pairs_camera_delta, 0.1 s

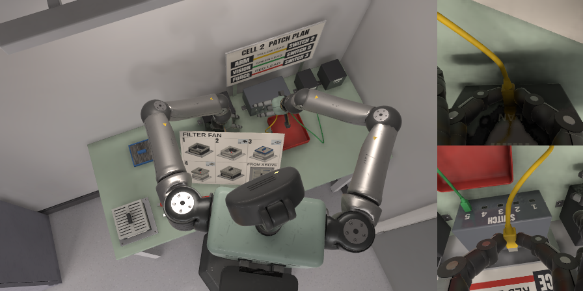R 246 -174 1591, -17 -8 98, -95 28 -14, 8, tips 0 -13 145, 23 78 145, 0 13 146, -23 87 141. L 15 -90 1698, 1 17 99, -98 22 -3, 9, tips 0 13 144, 23 -84 143, 0 -14 145, -23 -84 142. Base. Camera 1620, -3 -33 -94

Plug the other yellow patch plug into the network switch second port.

R: position x=+0 y=+0 z=+1 rotation rx=-0.1 ry=+0.0 rz=+0.0 grip=-8 thumb thumb_x=+0 thumb_y=+20 thumb_z=-10 index index_x=+0 index_y=+0 index_z=+0 middle middle_x=+0 middle_y=-33 middle_z=-20 ring ring_x=+0 ring_y=+2 ring_z=-2 | L: position x=-1 y=-2 z=+0 rotation rx=-0.3 ry=+0.0 rz=-1.1 grip=+1 thumb thumb_x=+0 thumb_y=+0 thumb_z=+0 index index_x=+0 index_y=-3 index_z=-1 middle middle_x=+0 middle_y=-1 middle_z=+0 ring ring_x=+0 ring_y=-1 ring_z=+0
